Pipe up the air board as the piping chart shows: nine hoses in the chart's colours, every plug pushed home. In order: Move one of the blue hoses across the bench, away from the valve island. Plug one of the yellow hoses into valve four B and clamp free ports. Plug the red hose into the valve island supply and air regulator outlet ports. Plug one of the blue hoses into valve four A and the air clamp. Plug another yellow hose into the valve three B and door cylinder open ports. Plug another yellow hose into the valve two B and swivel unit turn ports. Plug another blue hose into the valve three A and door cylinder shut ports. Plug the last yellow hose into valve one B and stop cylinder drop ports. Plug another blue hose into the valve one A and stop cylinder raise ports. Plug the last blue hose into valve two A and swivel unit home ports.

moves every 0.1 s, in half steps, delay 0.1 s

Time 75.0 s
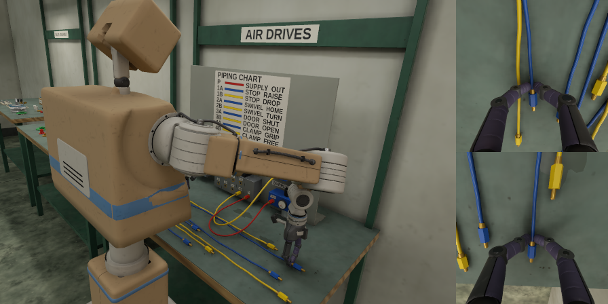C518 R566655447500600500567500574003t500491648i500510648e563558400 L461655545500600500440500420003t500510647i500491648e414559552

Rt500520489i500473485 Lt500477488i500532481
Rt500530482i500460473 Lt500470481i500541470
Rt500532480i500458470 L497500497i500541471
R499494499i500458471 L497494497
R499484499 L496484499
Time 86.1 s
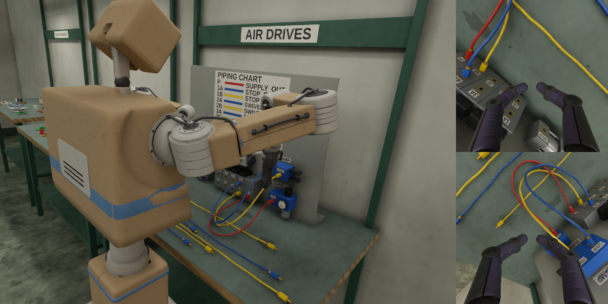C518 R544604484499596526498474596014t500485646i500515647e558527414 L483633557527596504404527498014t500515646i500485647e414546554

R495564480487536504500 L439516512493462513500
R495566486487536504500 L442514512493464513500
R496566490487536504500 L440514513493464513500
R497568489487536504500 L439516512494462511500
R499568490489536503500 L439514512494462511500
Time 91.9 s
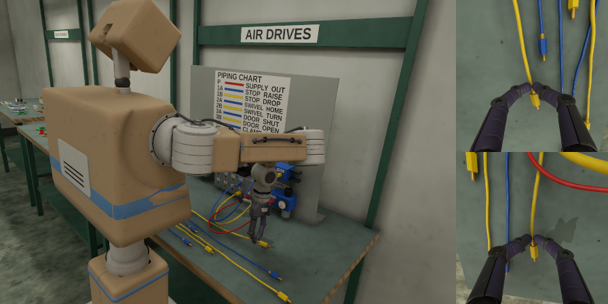C518 R537646461497600494558507581001t500492647i500509647e557551422 L432645558500600500422501437000t500508647i500492647e385553557

R444470440490472507500e500468506 L456466429500528497500
R471460459491470503500e496446513 L488458448501530496500e486474500
R496450479494468500500e493438513 L520448463501532493500e517460506
R523438497497466497500e494434506 L554436478500534492500e535444505
R542428512499464496500e489426503 L574426490502536490500e545446506
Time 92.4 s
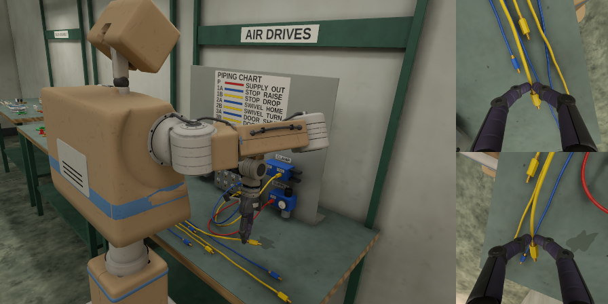C518 R528636450497599487535513593001t500492647i500509647e558542422 L428635544505600502409505460000t500508647i500492647e378547557

R552424519499464493500e484422501 L582424495503536489500e548454503
R552426522500464492500e483430497 L582426495504536487500e541462502
R551426523503464492500 L585428495503536486500e542464498
R548434523503464492500 L585438493503534486500e542470498
R541444525502464490500 L589452491503534486500e550480496
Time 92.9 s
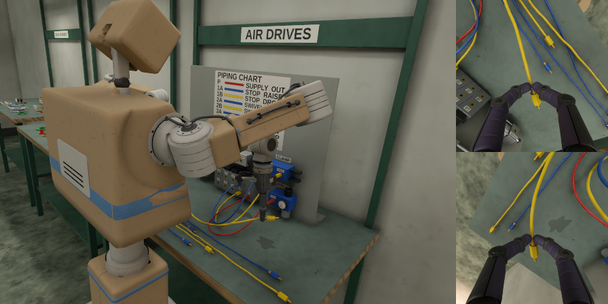C518 R542618456508599489505510599001t500492647i500509647e555523420 L449617543516599501402516491000t500508647i500492647e388535557

R534454526502464490500 L595464488504536484500e558486494
R525466526502464490500 L595480486504536484500
R519474526503466492500 L596486484506536486500
R517476526503464492500 L598490483506536486500
R517478526503464492500 L598492483504536484500
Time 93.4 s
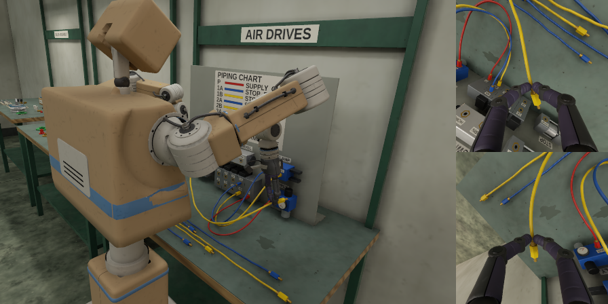C518 R550608463518598495474510596001t500492647i500509647e551516421 L475611541528596498407528523000t500508647i500492647e403531556

R517478526503464492500 L598492483504536484500
R515478527503464492500 L598492483504536484500
R515476527503464492500 L599492481504536484500e568502473
R515478524503464492500 L596492484504534484500
R515480521503468492500 L585492487503530486500
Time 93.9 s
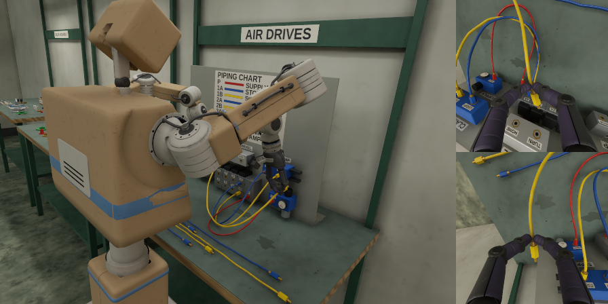C518 R555603471525597504445511583001t500492647i500509647e549512421 L501609536537592490423537552000t500508647i500492647e420533550

R513482519503474492500 L574494487504528487500
R505486514503480494500 L552496491504520490500
R503490509501486496500 L533496493501512493500
R500494503 L513496496
hold
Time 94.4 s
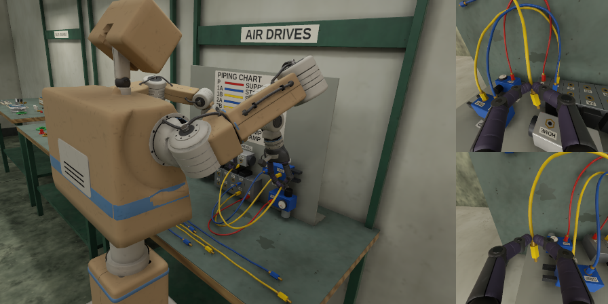C518 R558600475529595511431513571001t500492647i500509647e549511420 L516608534542589484437541566000t500508647i500492647e432534544

L497498500501500499500
hold
hold
hold
hold
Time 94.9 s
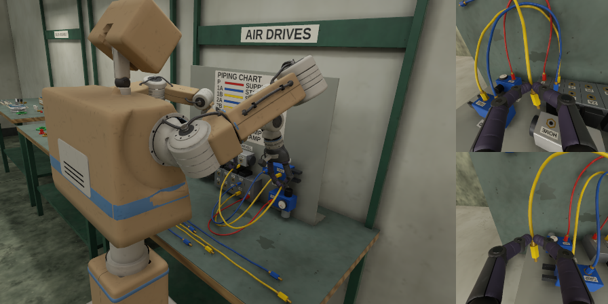C518 R558600475529595511431513571001t500492647i500509647e549511420 L516609534542589485438541566000t500508647i500492647e432534544

L496498499
L493498499
hold
hold
hold
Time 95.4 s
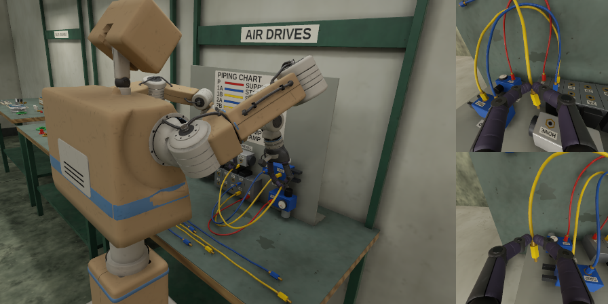C518 R558600475529595511431513571001t500492647i500509647e549511420 L516609534542589485437541566000t500508647i500492647e432534544

B500502500
B500509500
B500519500
B500530500
B500541500
B500549500
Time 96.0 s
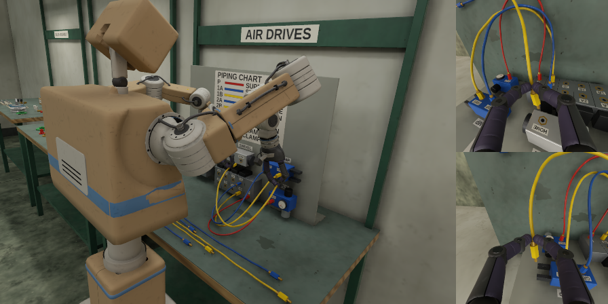C518 R553600480529595511431512571001t500492647i500509647e543510426 L511609539542589485437541566000t500508647i500492647e426534549

B500557500
B500563500
B500569499
B500570500
B500572500
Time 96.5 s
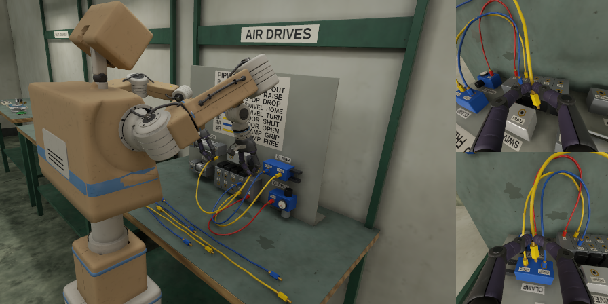C518 R533600498529595511431513571001t500492647i500509647e522511446 L492609557542589485437541566000t500508647i500492647e405534569

B500570500
B500568500
B500563500
B500560500
B500552500
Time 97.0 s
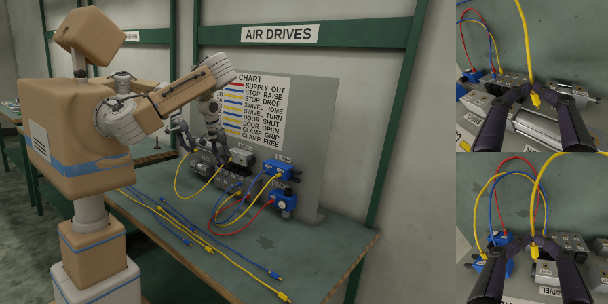C518 R507600523529595511431513571001t500492647i500509647e496511470 L466609582542589484438541566000t500508647i500492647e379534594

B500543500
B500532500
B500523500
B500512500
hold
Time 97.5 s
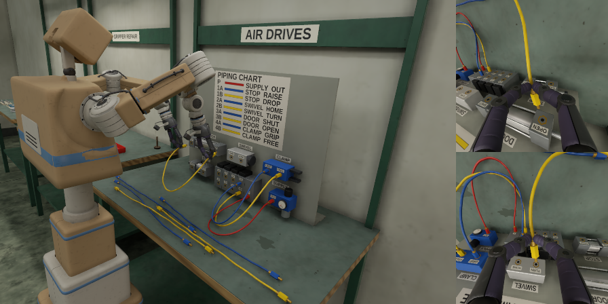C518 R491600538529595511431513571001t500492647i500509647e481511483 L449609597543589484438541566000t500508647i500492647e365534607

hold
hold
hold
R500506500
R504520501
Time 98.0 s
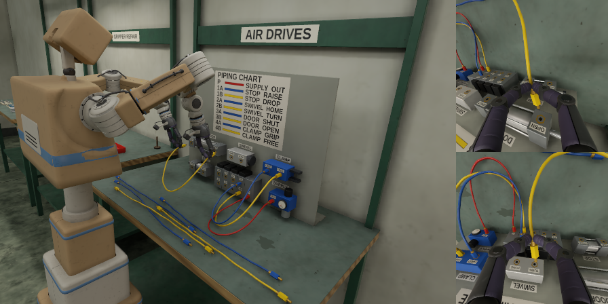C518 R490600539529595511431513571001t500492647i500509647e480511484 L448609598542589485438541566000t500508647i500492647e364534608

R511540503
R517558506
R524576507 L500498497
R528588509e520576520
R528592509
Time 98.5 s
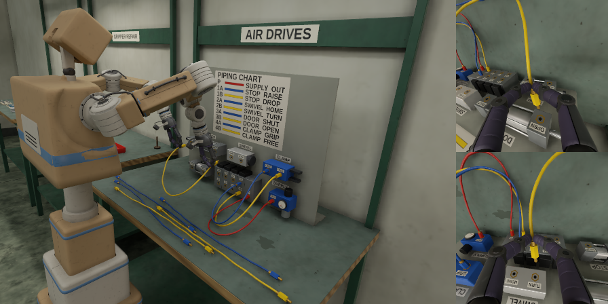C518 R494613541529595510431513571000t500492647i500509647e483519487 L448609598542589485438541566000t500508647i500492647e364534608

R528594509e514588517
R528594509e508584514 L499496499
R527592507e503582514
R524582507e498578513 Le507504496
R521568507e494570511
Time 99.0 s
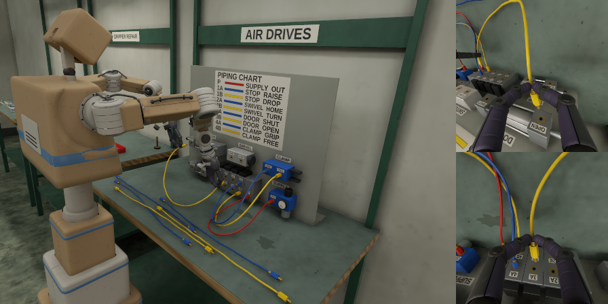C518 R502638543528595510431513571000t500492647i500509647e486540492 L449609598542589485438541566000t500508647i500492647e364534608

R516550504
R507528501
R501510501
hold
hold
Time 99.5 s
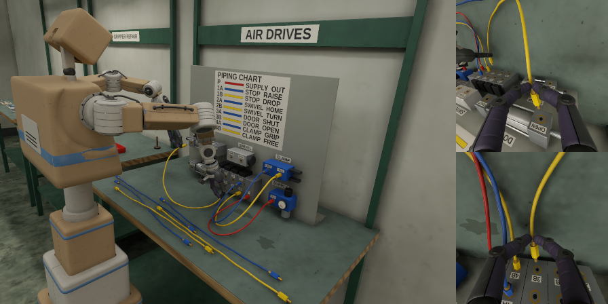C518 R505649545529595511431513571000t500492647i500509647e485550493 L449609598542589484438541566000t500508647i500492647e364534608

hold
hold
hold
R496496501
hold
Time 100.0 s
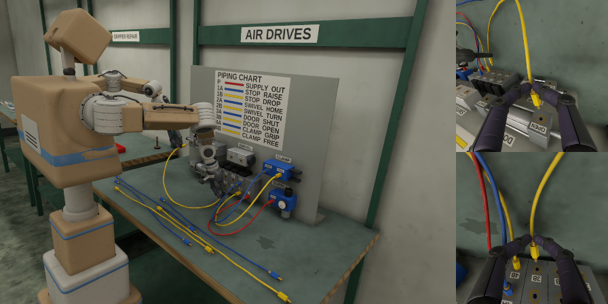C518 R505650545529595511431513571000t500492647i500509647e485550493 L449609598542589484438541566000t500508647i500492647e364534608

hold
hold
L496496499
hold
hold
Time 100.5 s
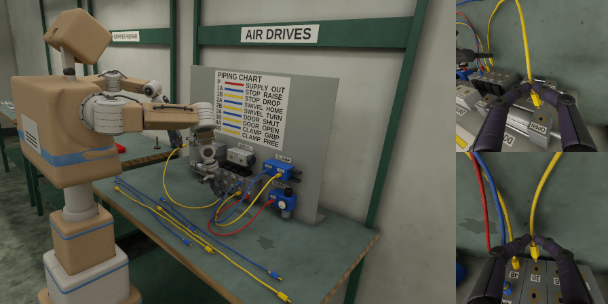C518 R505649545529595511431513571000t500492647i500509647e485550493 L449609598542589484438541566000t500508647i500492647e364534608

hold
hold
hold
R503498506 L503498506
R510496513 L508496514
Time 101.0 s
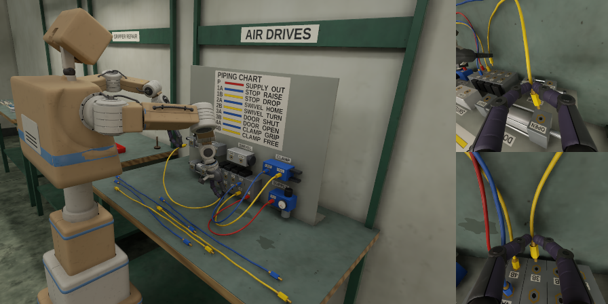C518 R505649545529595511431513571000t500492647i500509647e485550493 L449609598542589484438541566000t500508647i500492647e364534608

R514496517 L511496520
R514496517 L511496520
R510498513 L507496513
R506496509 L504496507
hold
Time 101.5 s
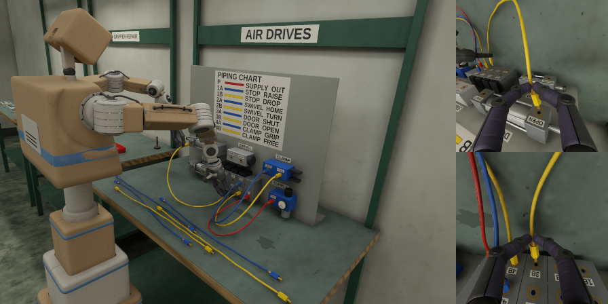C518 R509650550529595511431513571000t500492647i500509647e482552497 L452608603542589484438541566000t500508647i500492647e367534606

hold
hold
hold
R503496503 L500498503
R507496504 L504498504
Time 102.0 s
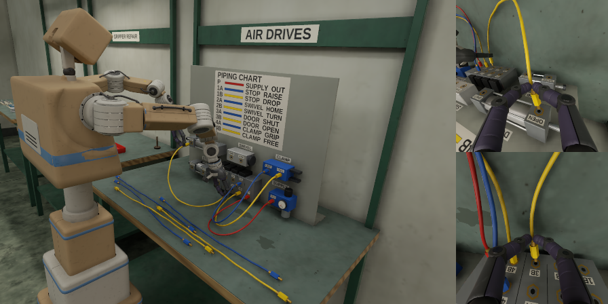C518 R509649550529595511431513571000t500492647i500509647e482552497 L452608603542589484438541566000t500508647i500492647e368534605

R507498507 L507498507
R507498507 L508496506
R506498506 L504496504
R504496504 L501498504
R497490503e494510506 L494496506
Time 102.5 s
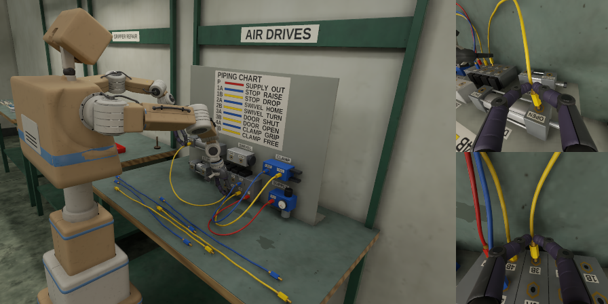C518 R511650552529595511431513571000t500492647i500509647e480553499 L454608605542589484438541566000t500508647i500492647e370535603

R493484504 L490492510
R493480507 L487490513
R493478510 L489490514
R498482513 L496492516
R505490514 L504494516
